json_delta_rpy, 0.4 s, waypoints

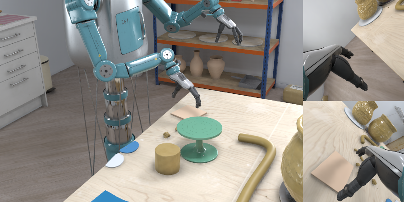R 438 -71 912, 0 -1 -100, 96 -27 0, 96, tips 15 -27 114, 21 121 115, 4 121 116. L 475 357 1080, 0 0 -100, -100 0 0, 96, tips 15 12 123, 21 -106 124, 4 -106 125. Camera 1134 -1548 1664, -46 78 -41, 87 49 -4

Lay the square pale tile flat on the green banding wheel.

{"right": {"position": {"x": 4.3, "y": 22.9, "z": -44.8}, "rotation": {"roll": 0.1, "pitch": 0.0, "yaw": -1.2}, "thumb": {"thumb_x": 0.0, "thumb_y": -0.5, "thumb_z": 0.2}, "index": {"index_x": -0.1, "index_y": 0.2, "index_z": -0.1}, "middle": {"middle_x": 0.1, "middle_y": -0.2, "middle_z": 0.3}}, "left": {"position": {"x": 0.0, "y": 0.1, "z": -0.1}, "rotation": {"roll": -0.1, "pitch": 0.0, "yaw": 0.0}}}
